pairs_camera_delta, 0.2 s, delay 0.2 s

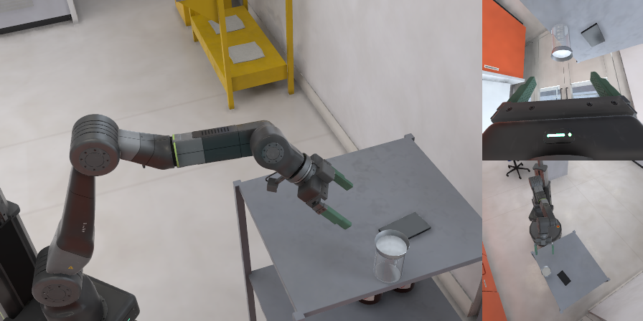R 232 96 1283, 77 55 32, 17 -66 73, 110. Camera 1161, -8 -75 -66

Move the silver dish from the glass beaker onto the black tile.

position x=+40 y=+36 z=+17
